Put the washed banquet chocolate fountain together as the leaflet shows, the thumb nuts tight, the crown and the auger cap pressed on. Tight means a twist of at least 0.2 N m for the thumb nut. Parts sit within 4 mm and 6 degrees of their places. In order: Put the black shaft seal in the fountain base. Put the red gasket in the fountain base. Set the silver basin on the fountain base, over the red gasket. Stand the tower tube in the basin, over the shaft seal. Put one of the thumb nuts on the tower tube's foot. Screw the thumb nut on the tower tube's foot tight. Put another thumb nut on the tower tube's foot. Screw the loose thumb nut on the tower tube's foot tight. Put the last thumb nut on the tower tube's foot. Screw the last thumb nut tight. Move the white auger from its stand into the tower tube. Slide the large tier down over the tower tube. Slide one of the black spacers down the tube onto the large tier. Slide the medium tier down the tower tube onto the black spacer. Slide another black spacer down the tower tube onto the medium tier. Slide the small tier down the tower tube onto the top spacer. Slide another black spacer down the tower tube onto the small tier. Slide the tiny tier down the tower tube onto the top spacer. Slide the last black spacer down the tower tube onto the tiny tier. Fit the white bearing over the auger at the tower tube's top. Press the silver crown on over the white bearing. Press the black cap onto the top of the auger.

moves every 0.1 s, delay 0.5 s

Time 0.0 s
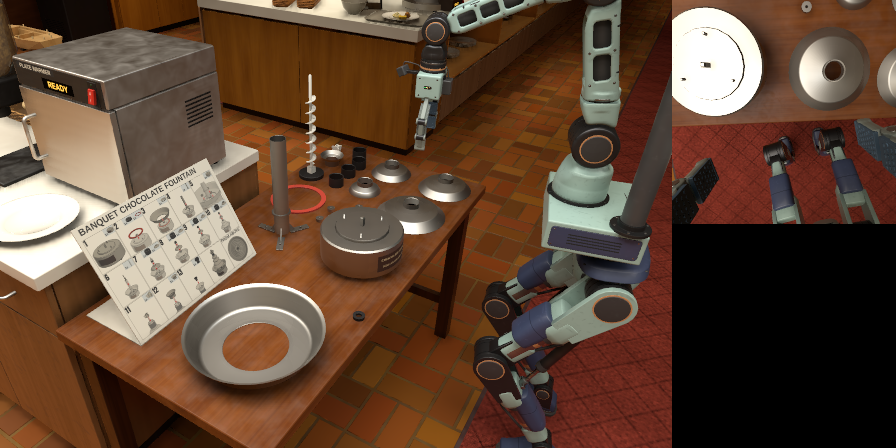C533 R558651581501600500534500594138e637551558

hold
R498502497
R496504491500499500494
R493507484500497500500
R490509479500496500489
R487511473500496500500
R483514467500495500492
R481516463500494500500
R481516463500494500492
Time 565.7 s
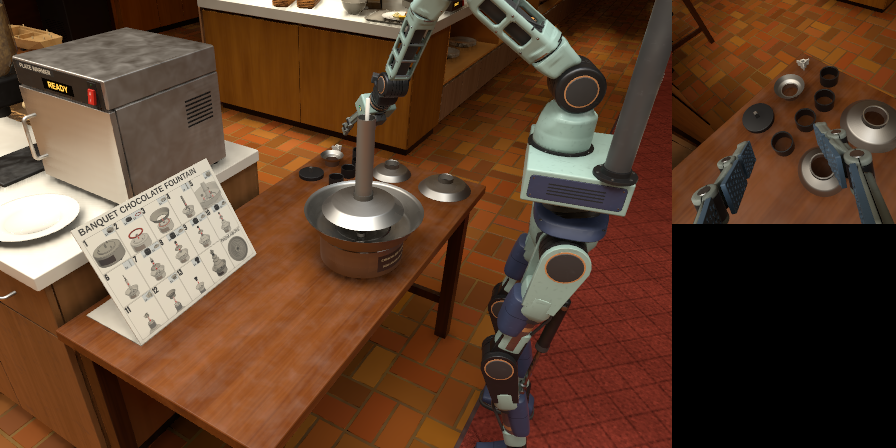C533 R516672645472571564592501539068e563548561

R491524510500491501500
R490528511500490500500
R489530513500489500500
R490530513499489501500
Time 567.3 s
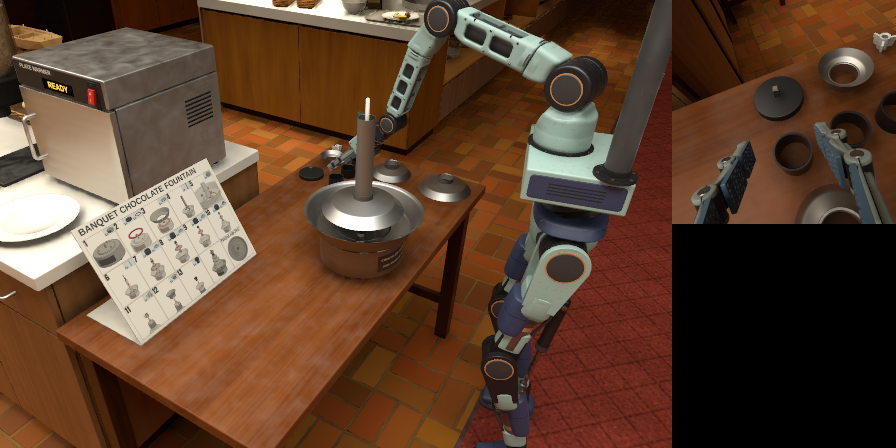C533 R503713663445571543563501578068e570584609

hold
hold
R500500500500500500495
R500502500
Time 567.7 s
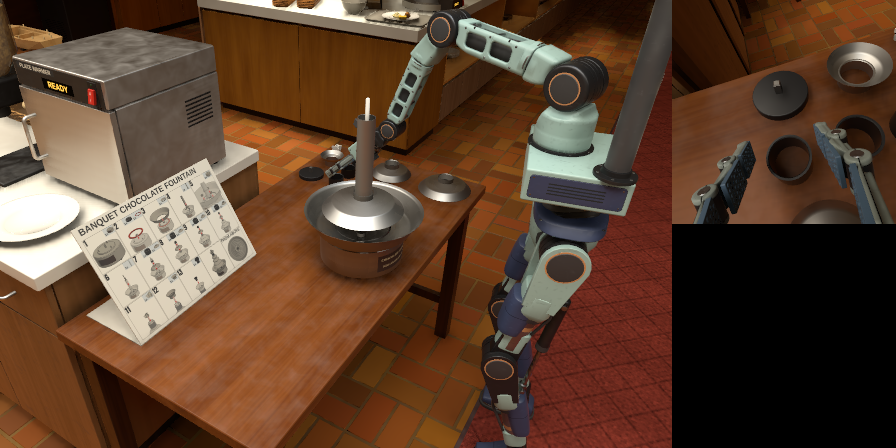C533 R502718665442571539557501582068e573590614

R500505500
R500506500
R500506500
R500506500
R500506500
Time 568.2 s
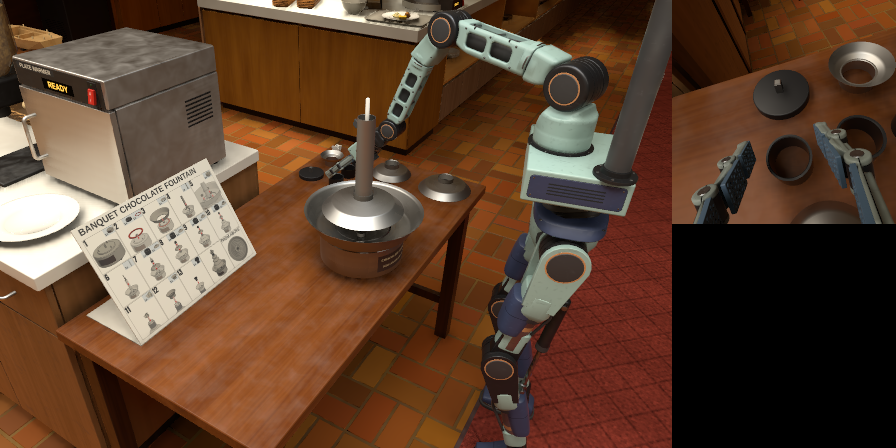C533 R502718665442571539557501582063e573590615

R500505500
R500506500
R500506500
R500506500
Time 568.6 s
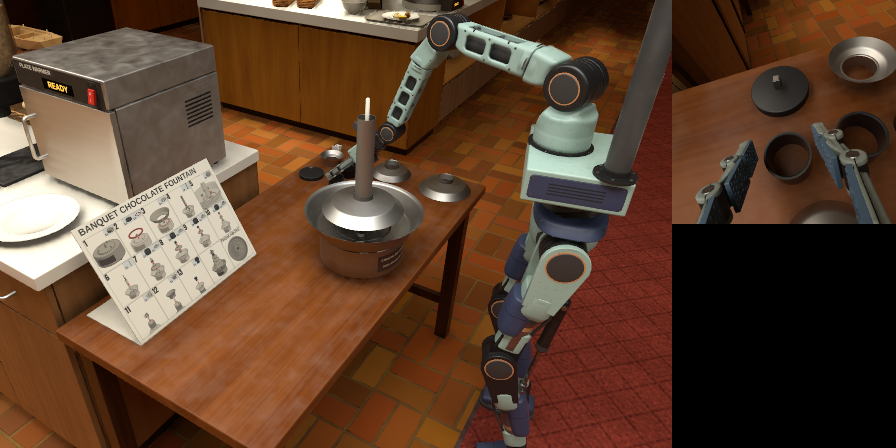C533 R502721665442571539557501582063e573593615

R500506500
R500506500
R500505500
hold
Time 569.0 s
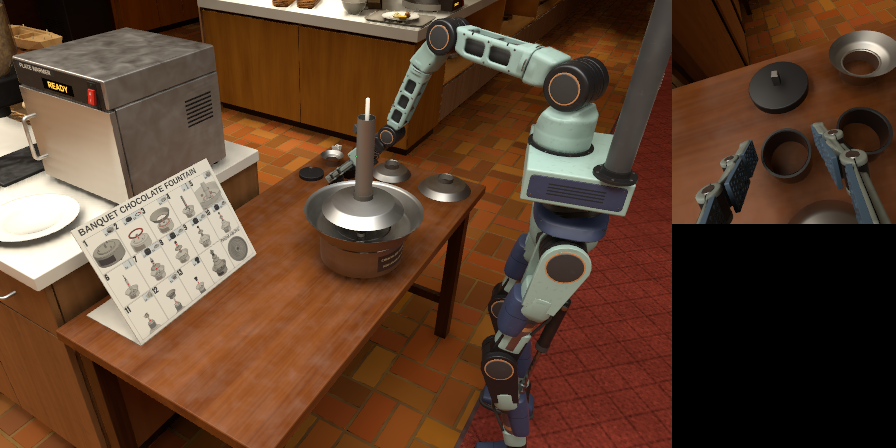C533 R501723665442571539557501582063e573595615

hold
hold
R500500500500500500475
hold
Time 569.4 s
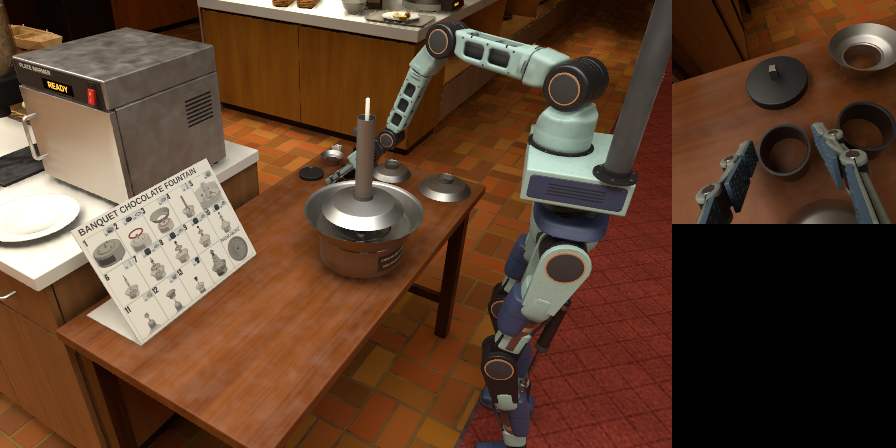C533 R501726666442571539557501582063e572597615

hold
hold
hold
hold
hold
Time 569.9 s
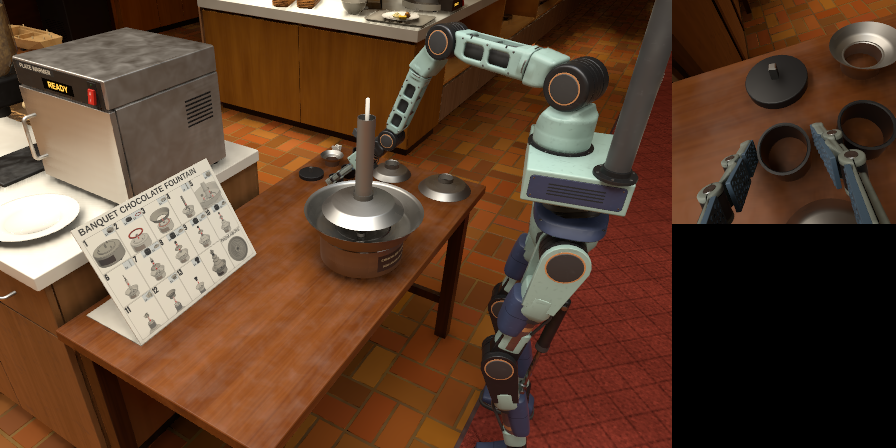C533 R501726665442571539557501582052e572597615

hold
R500498500
R500496500
R500494500
R501493500
R500490500
R500486500
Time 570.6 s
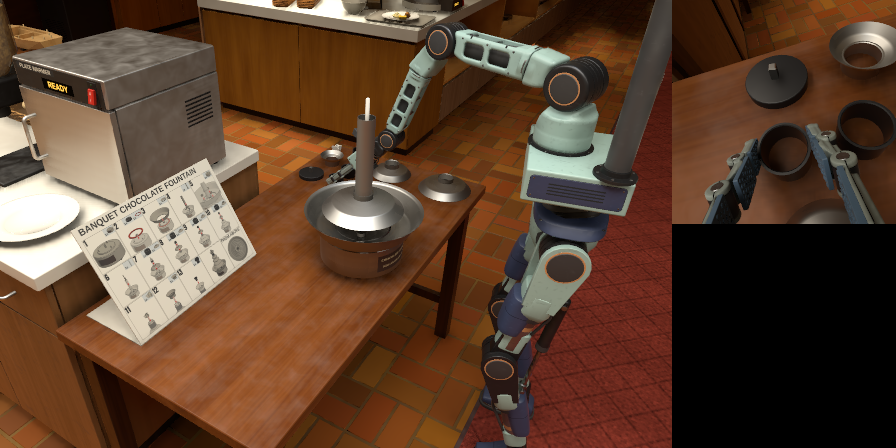C533 R501726665442571539557501582051e572597615

R500483498
R500480497500499500500
R501476495500498500500
R501471492500496500500
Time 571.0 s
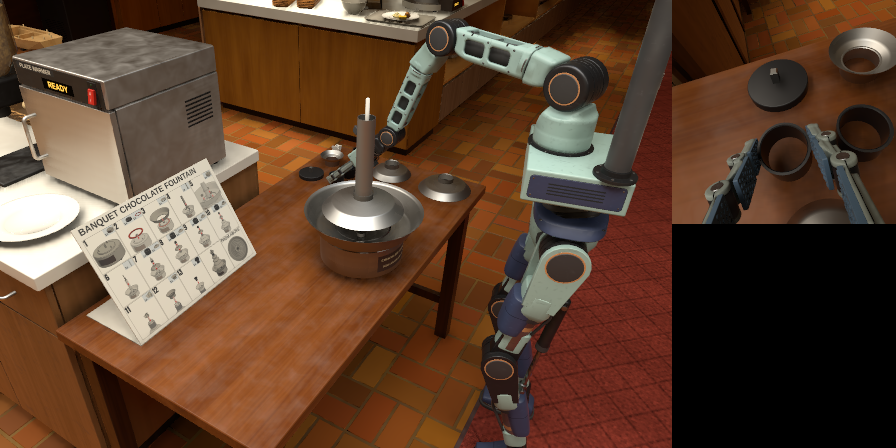C533 R502722665442571539557501582051e573594615

R502468488500495500500
R503467486499494500500
R503466483499493500500
R503463481500492500500
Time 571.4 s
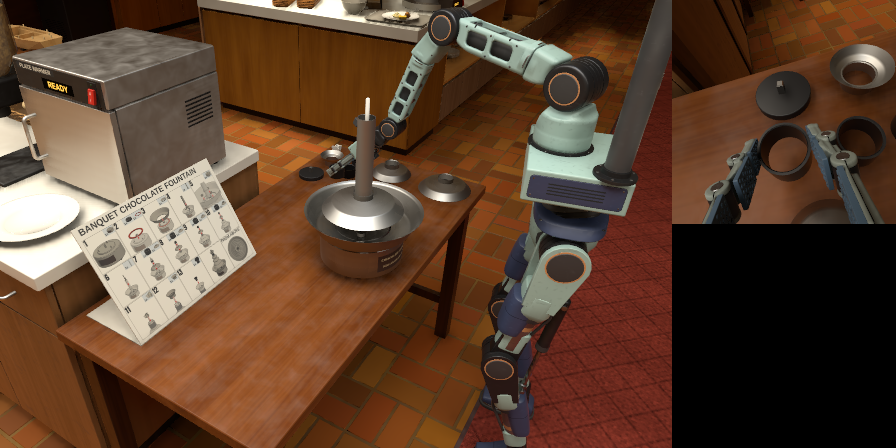C533 R502714664441571539556501583051e574585614

R503462480500491500500
R503463480500491500500
R504463481499491500500
R504463480499491500500
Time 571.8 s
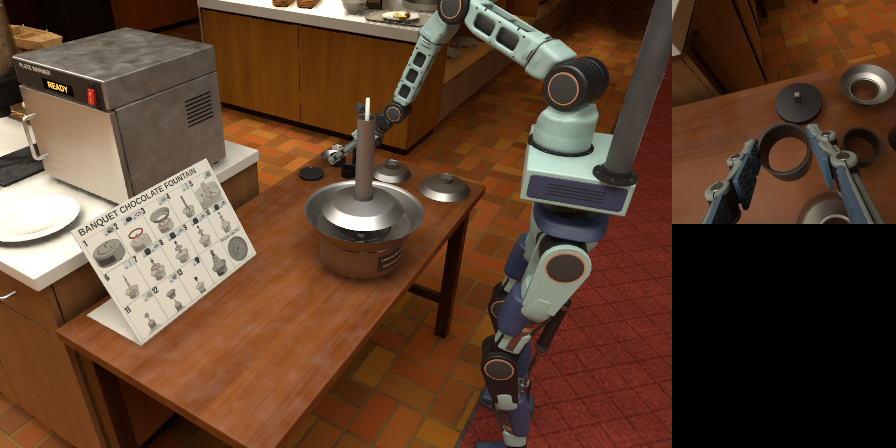C533 R503699658438571533548501588051e579571614

R504463480500492500500
R503462480500492500500
R503462480499491500500
R504462481499491500500
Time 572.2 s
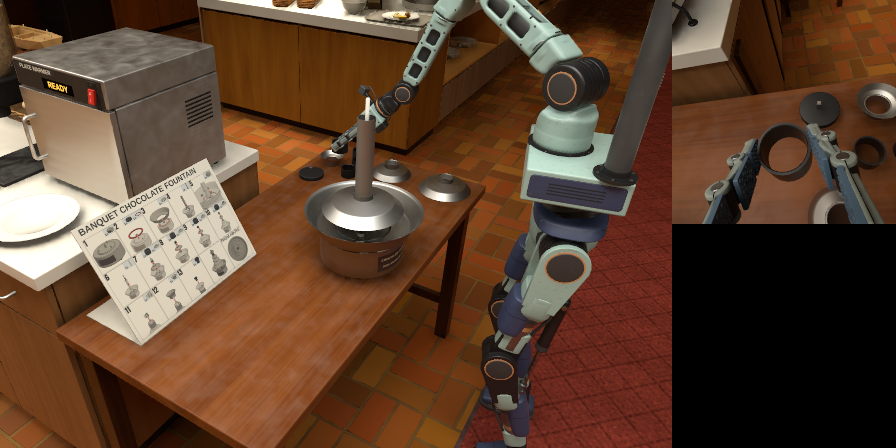C533 R505682649435571525537501593051e589557612

R504463481499491500500
R503464480499491501500
R504463480500491501500
R504462480500491501500
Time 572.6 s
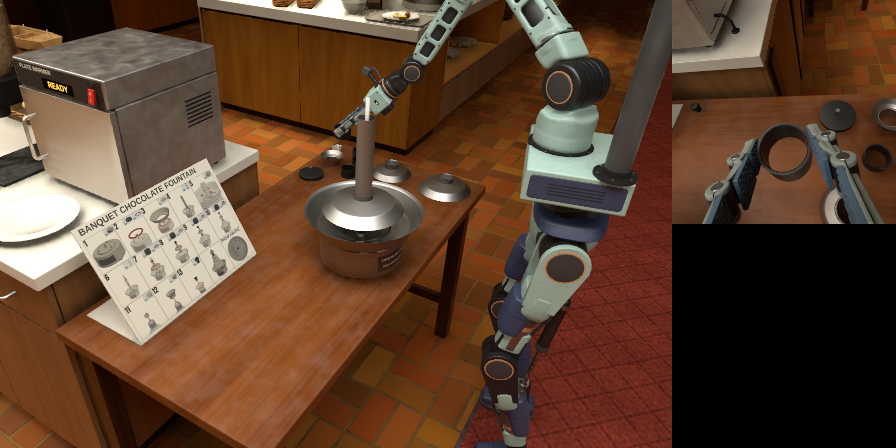C533 R506666640432571517525501597051e601545610

R504463478499491500500
R504465478499490500500
R505467476499489501500
R506468473499488501500
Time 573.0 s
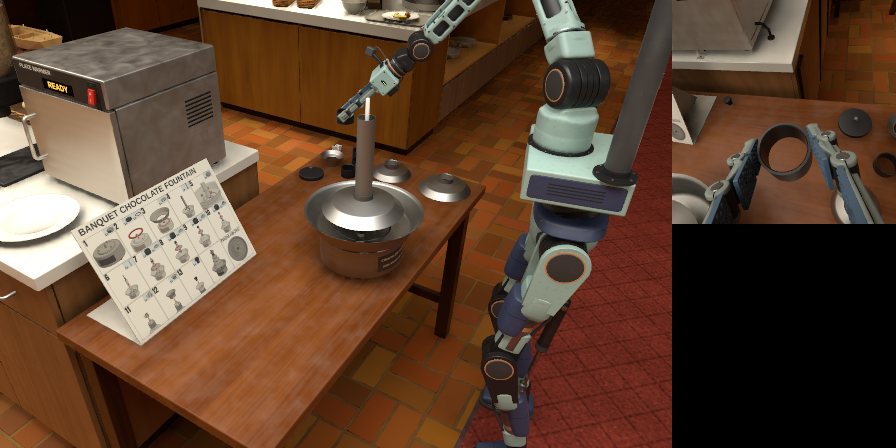C533 R508650632431572509513501599051e620540612

R507470471499487501500
R507472470499486501500
R507473469499486501500
R507472467499486500500
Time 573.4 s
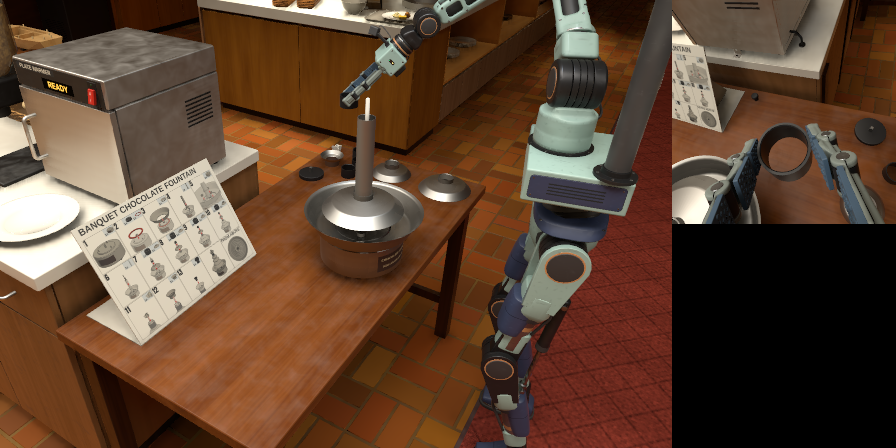C533 R511634621431572499498500600051e638545618

R507472467499486500500
R507473468499485500500
R507475469499486500500
R507477469499488500500
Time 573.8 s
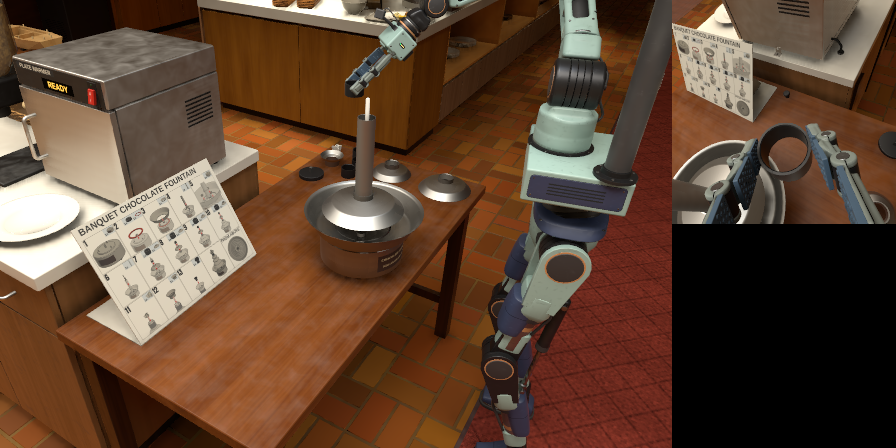C533 R514622608432571485479500598051e647552622

R505480467499490501500
R504484467499491500500
R502489468499494500500
R502494468499496500500
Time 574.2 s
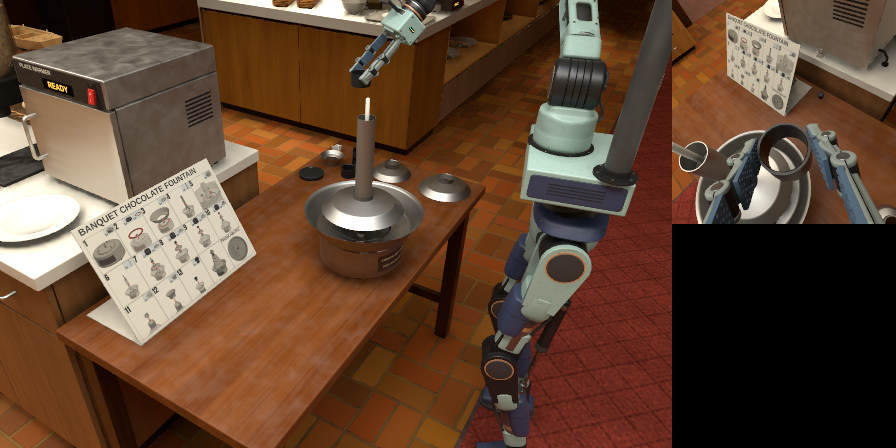C533 R518611594437572471459500591051e649556624

R502497468
R501500470
R500503474
R500505478
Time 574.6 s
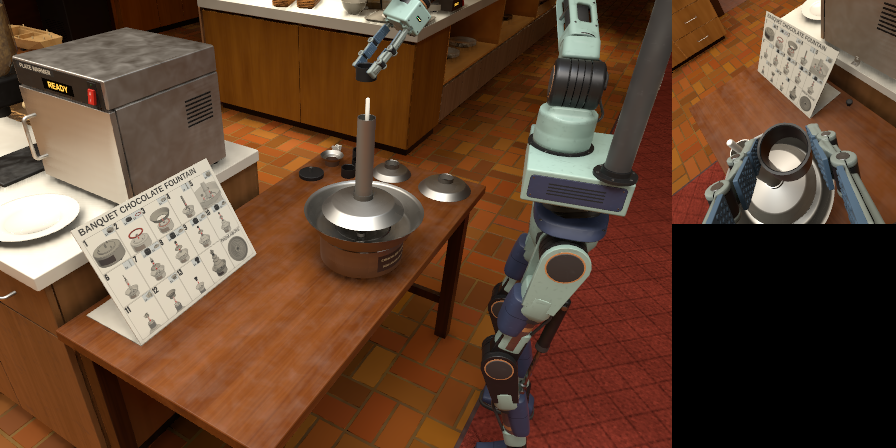C533 R520604580441572463448501586051e647555624

R500508483
R500511488
R500514494e496501501
R501517498
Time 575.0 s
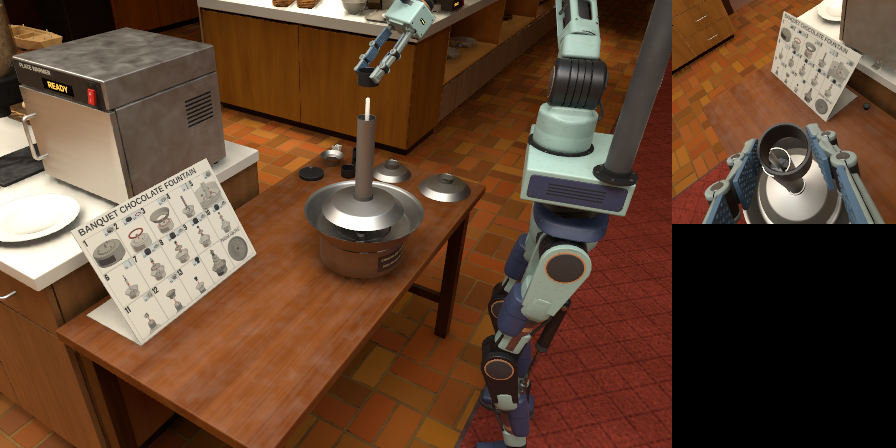C533 R520604567441571462447501585051e645550620

R500517500
R500517500
R500515500
R500512500
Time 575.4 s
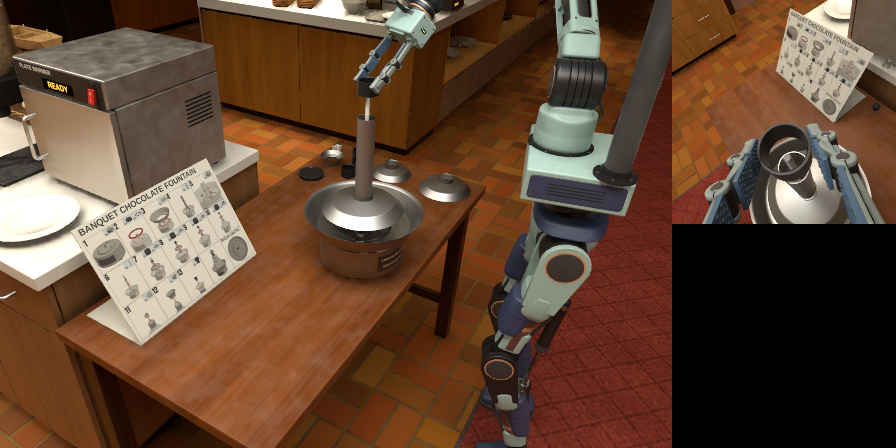C533 R520608562441571462447501585051e643547619

R500509500
R500507500501500500500
hold
hold
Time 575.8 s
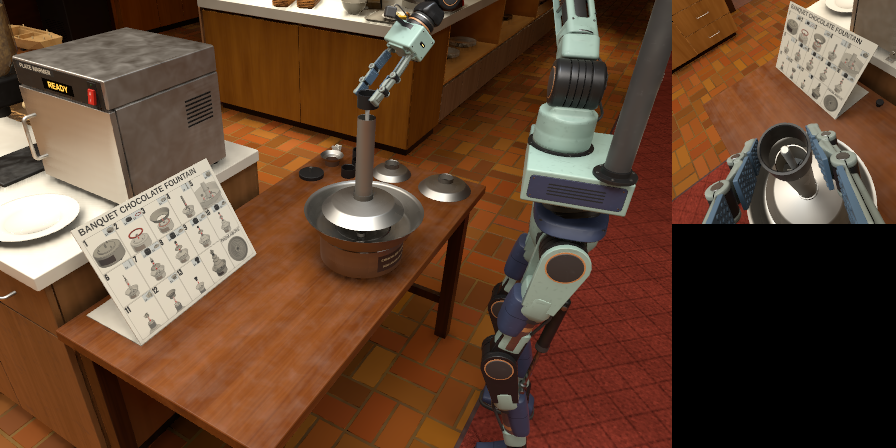C533 R520616562441571462447502585051e641548620

hold
hold
R500500500
hold
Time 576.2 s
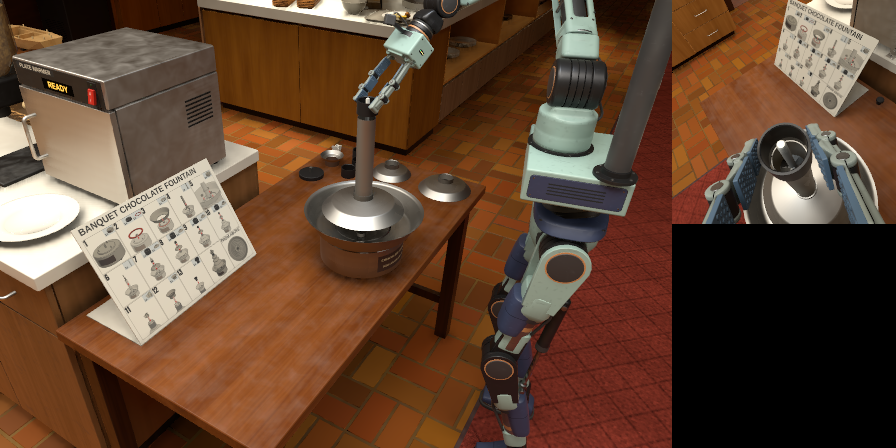C533 R520619561441571462447501585051e640548619

hold
R500501500
R500502500
R499503499
R499504499
R499504500
R500504500
R500504500
R500504500
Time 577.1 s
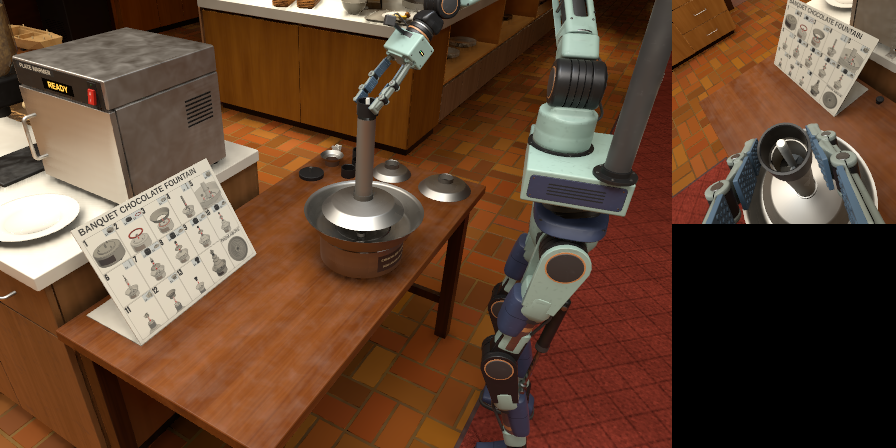C533 R520619562441571462447501585051e640548619

R500504500
R500504500
R500504500
R500505500
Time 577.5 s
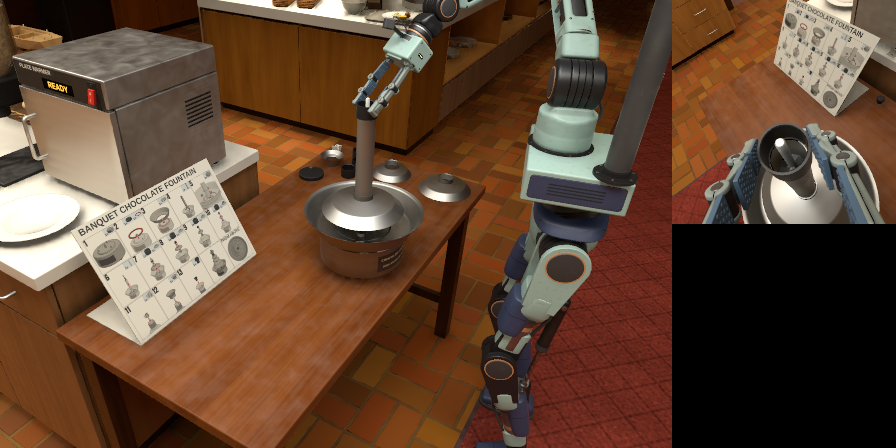C533 R520621561441571462447501585051e639547619

R500505500
R500504500
R500504500
R500504500
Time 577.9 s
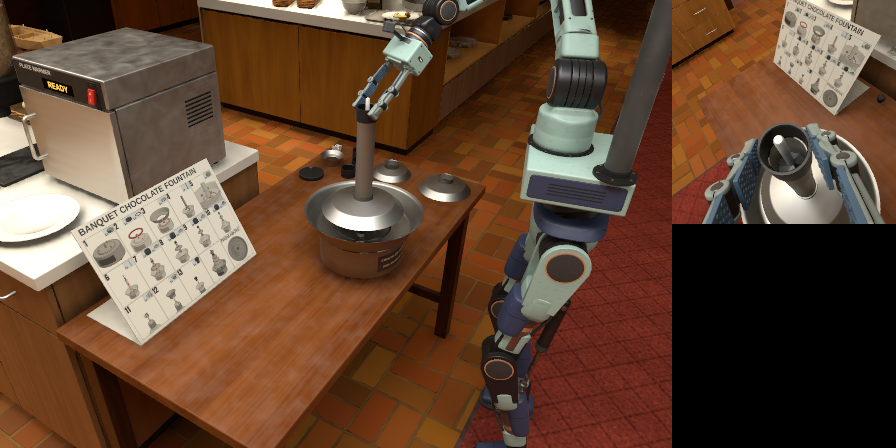C533 R519623561441571462447501585051e638547619

R500504500
R501504500
R501504500
R500504500
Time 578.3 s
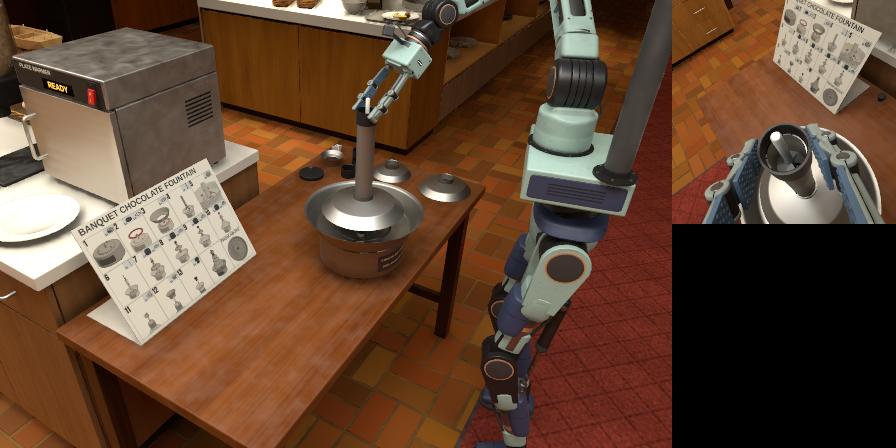C533 R519625561441571462447501585051e638547619

R500503500
hold
hold
hold
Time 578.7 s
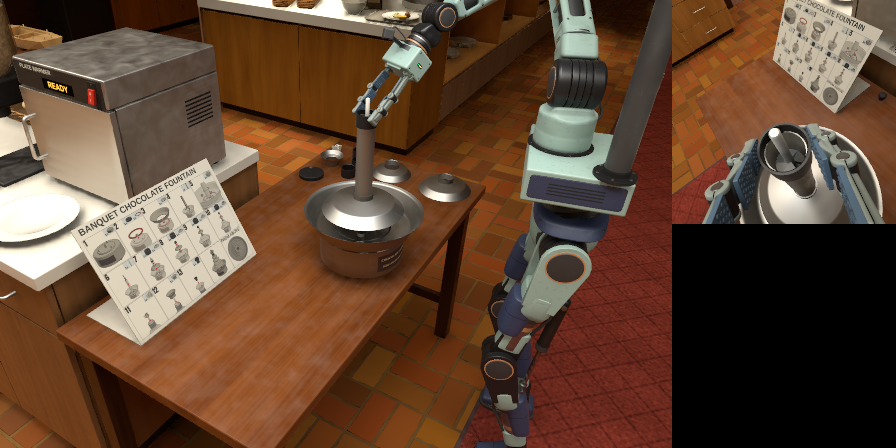C533 R520627561441571462447501585051e637547619

R500502500
R500504500
R500505500
R500506500
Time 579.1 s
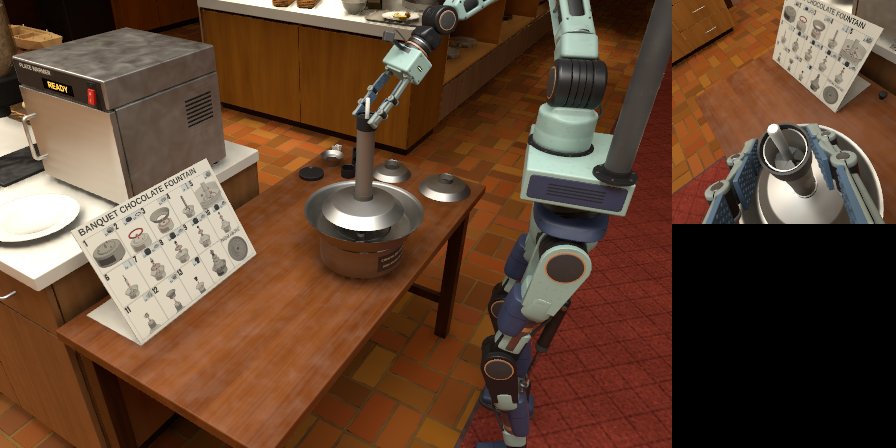C533 R520628561441571462447501585051e637547619

R500506500
R500506500
R500506500
R500506500
R500505500
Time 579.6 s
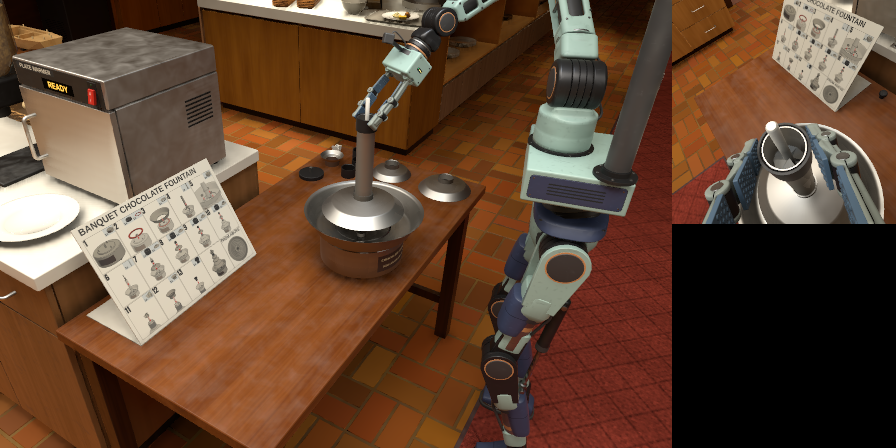C533 R520629561441571462447501585051e636547619

R500505500
R501506500
R501506500
R500505500
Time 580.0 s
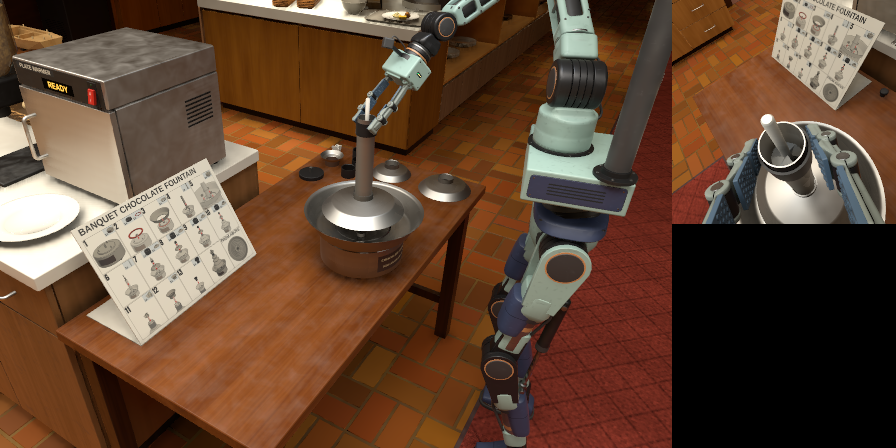C533 R520632561441571462447501585051e634547619

R500506500
R500506500
R500505500
R500505500
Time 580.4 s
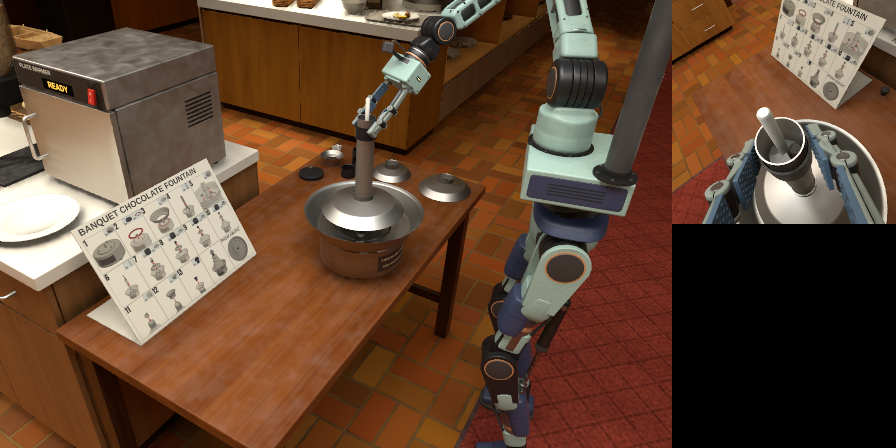C533 R520635561441571462447501585051e633547619

R500506500
R500506500
R500505500
R500505500
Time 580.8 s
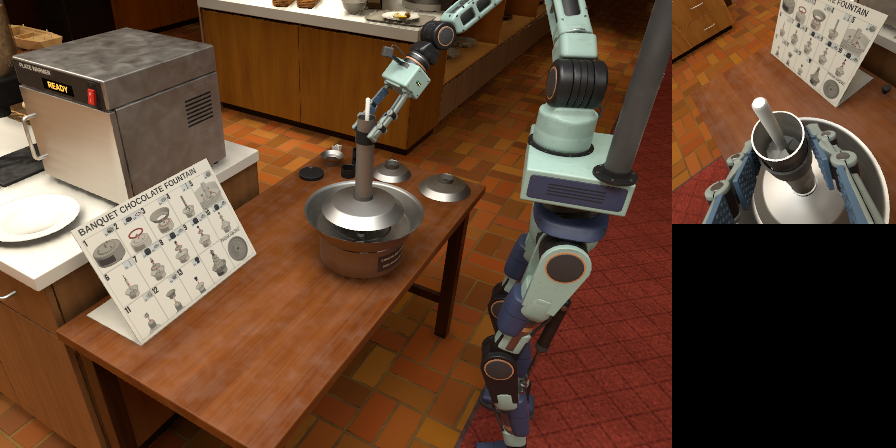C533 R520637561441571462447501585051e632547619

R500506500
R500506500
R500505500
R500505500
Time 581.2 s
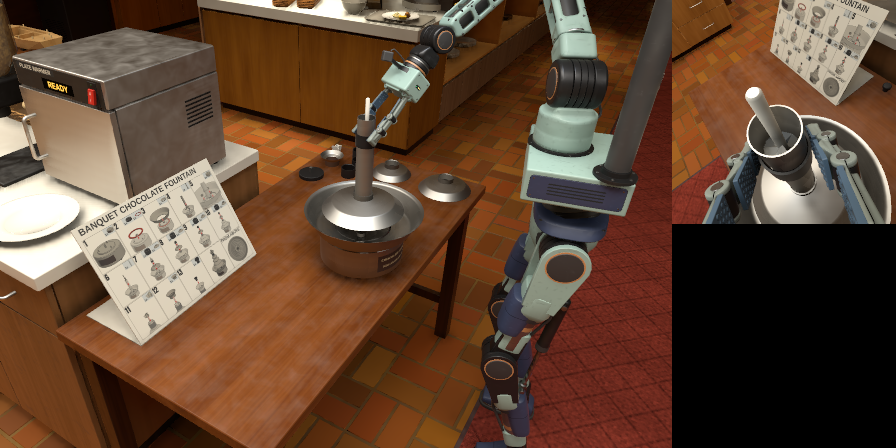C533 R520640561441571462447501585051e630547619

R500506500
R500506500
R500506500
R500505500
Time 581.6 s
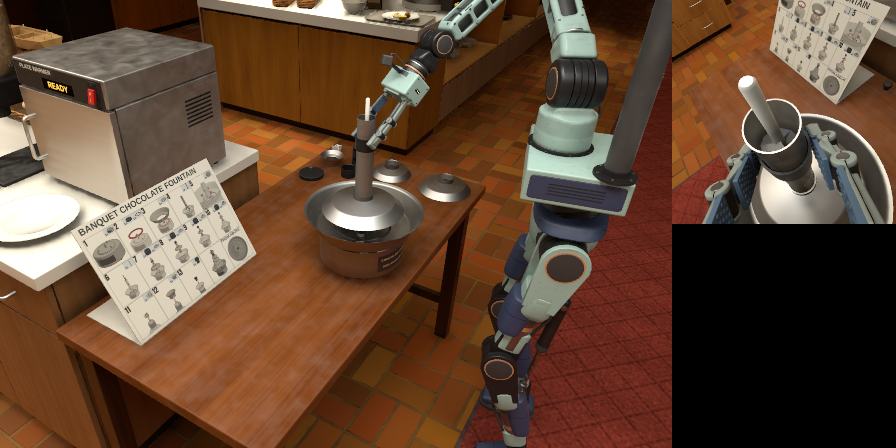C533 R520642561441571462447501585051e629546619

R501505500
R500506500
R500506500
R500506500
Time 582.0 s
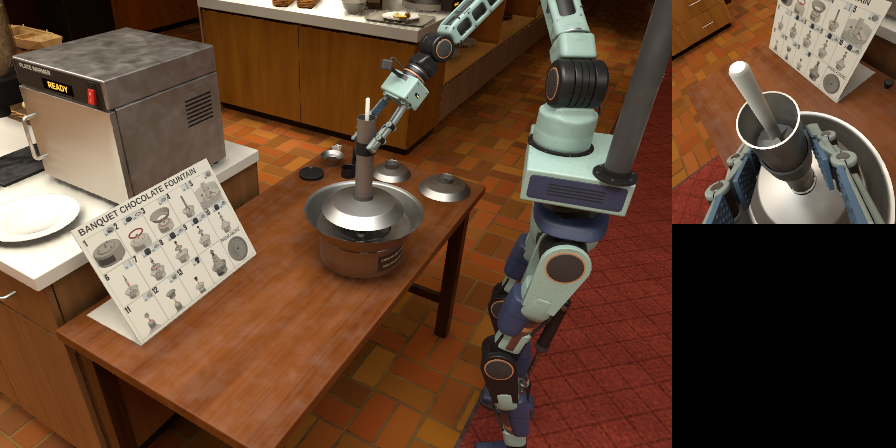C533 R519645561441571462447501585051e627546618

R500505500
R500505500
R500506501
R500506500
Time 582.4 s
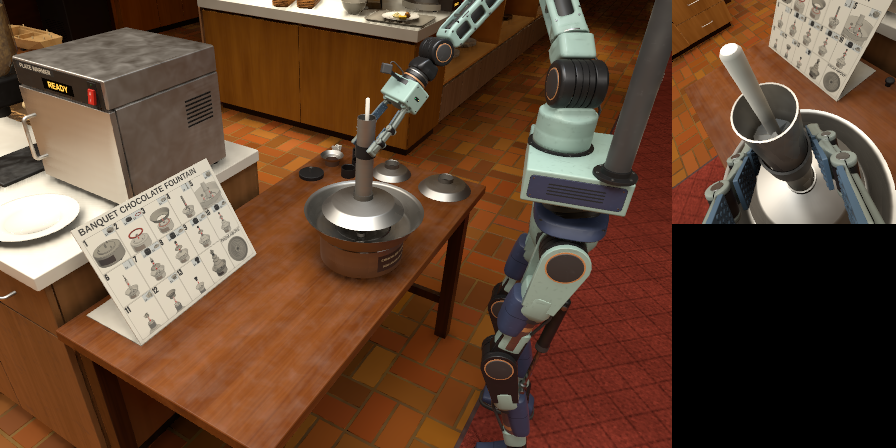C533 R520647561441571462447501585051e625546618

R500505500
R500505500
R501506500
R500506500
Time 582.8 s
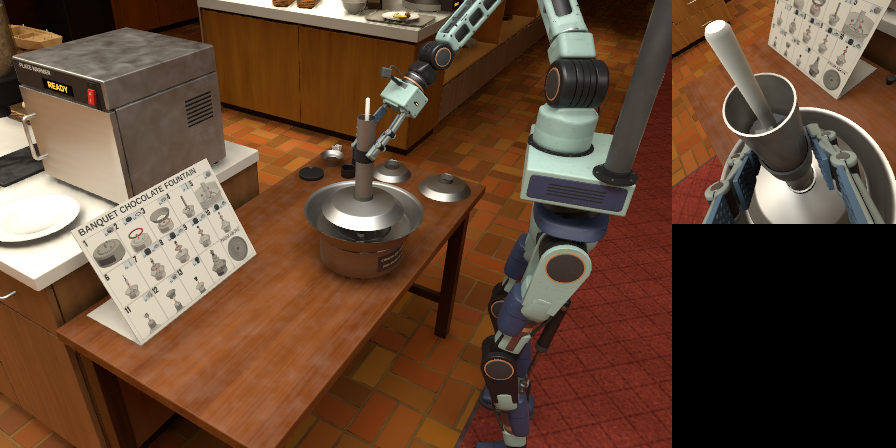C533 R520650561441571462447501585051e623546617

R500505500
R500505500
R500505500
R500506500
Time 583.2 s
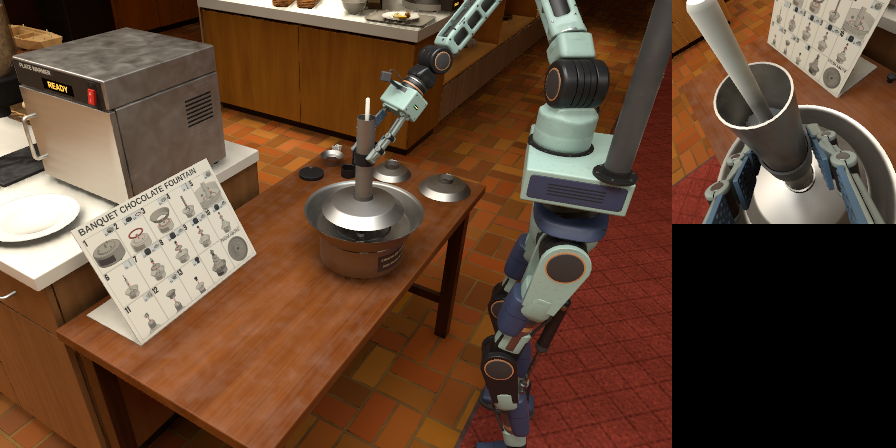C533 R520652561441571462447501585051e621545617

R500506500
R500505501
R500505500
R500506500
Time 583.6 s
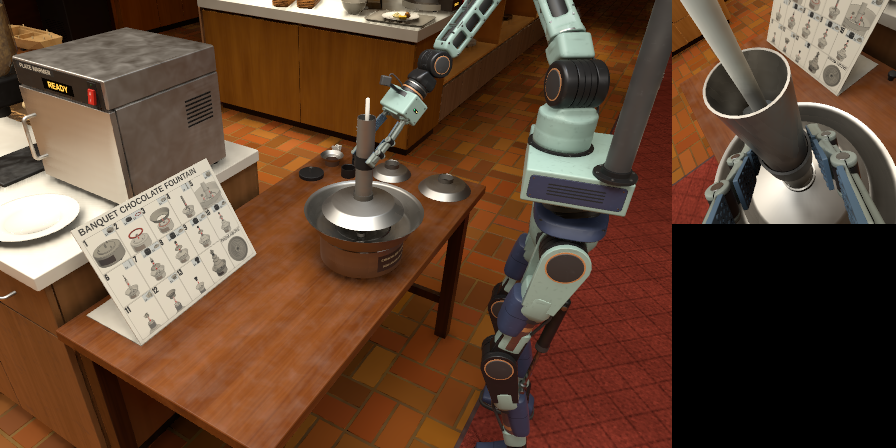C533 R520654561441571462447501585051e618545616

R500506500
R500506499
R501506499
R500505500
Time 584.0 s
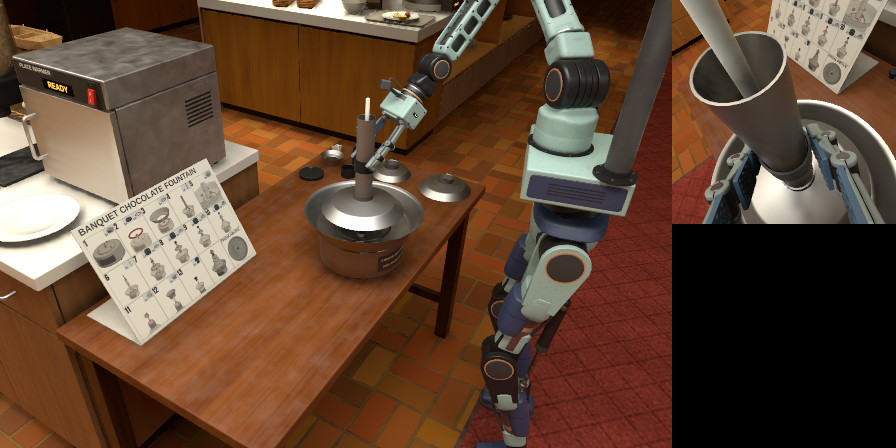C533 R520657561441571462447501585051e616545616

R500505500
R500506500
R500506500
R500505500
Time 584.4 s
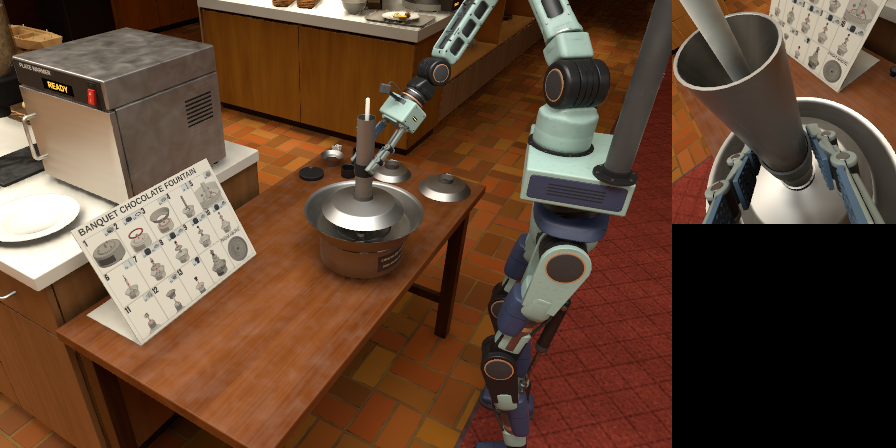C533 R520660561441571462447501585051e613545615

R500506501e493499497
R500506501
R500506500
R500505500
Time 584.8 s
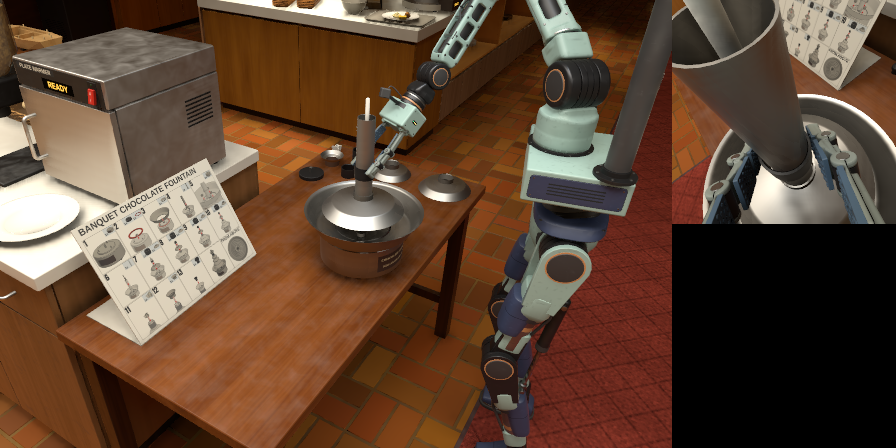C533 R520662561441571462447501585051e610546614

R500505500
R500506500
R500506500
R500505500
